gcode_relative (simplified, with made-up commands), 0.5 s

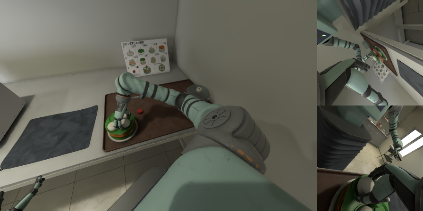R 385 -139 1103, 0 -1 -100, -38 92 0, 44, tips 14 10 105, 18 66 105, 3 66 105. L 369 224 1140, 90 -38 -21, 39 92 0, 81, tips 13 10 103, 18 -89 104, 3 -90 105. Base. Head -44 47. Camera 53 -54 1551, 49 -47 -73, -69 -72 1

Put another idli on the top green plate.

T1 G91 G1 X-0.7 Y-0.1 Z-8.2 A0.0 B0.0 C0.0 S47.0
T1 M100 (thumb) 0.5 -15.3 1.1
T1 M100 (index) 0.3 9.5 1.0
T1 M100 (middle) -0.8 5.9 1.1
